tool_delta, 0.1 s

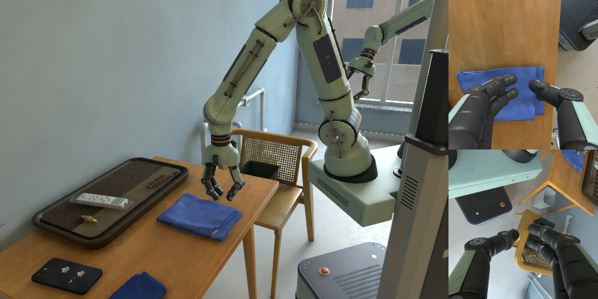R 521 391 1387, -43 86 -27, -90 -39 18, 16, tips 0 -19 176, 15 19 178, -15 19 178. L -22 556 903, 1 100 0, 89 0 -45, 20, tips 0 22 177, 15 -21 178, -15 -21 178. Camera 1384, -1 41 91, 100 4 0

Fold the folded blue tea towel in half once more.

R500500500500500500499t500500500i500500500m500500500 L500500500500500500501t500500500i500499500m500500500
